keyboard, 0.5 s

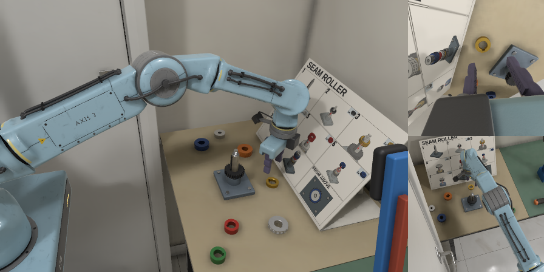R 204 584 685, 0 100 0, -64 0 -77, 50. Base. Camera 668, 0 60 80, 100 0 0

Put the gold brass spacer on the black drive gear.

> d3 f34 x3
